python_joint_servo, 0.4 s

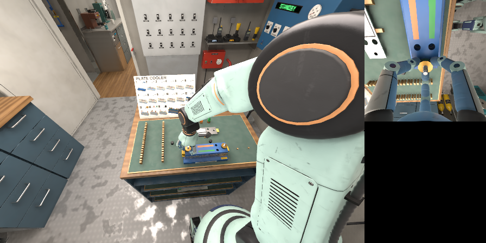R joints -22 16 125 -2 36 -124, 360 148 106, 0 0 -100, -85 53 0, 25, tips 0 -20 146, 18 10 146, -18 11 146. Torso joints 321. Base. Head -5 49. Camera 47 204 680, 66 -5 -75, -8 -100 0
arm.servo_j([-0.390, 0.286, 2.173, -0.043, 0.621, -2.156])
arm.gripper.move(0.025)
arm.move_thumb(0.000, -0.020, 0.146)
arm.move_index(0.018, 0.010, 0.146)
arm.move_middle(-0.018, 0.011, 0.146)
torso.move(0.321)
base.move(0.000, 0.000, 0.000)
head.move(-0.080, 0.849)

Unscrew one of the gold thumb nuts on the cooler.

arm.servo_j([-0.389, 0.281, 2.176, -0.035, 0.621, -2.881])
arm.gripper.move(0.010)
arm.move_thumb(0.000, -0.005, 0.139)
arm.move_index(0.000, -0.001, 0.135)
arm.move_middle(0.003, -0.001, 0.135)
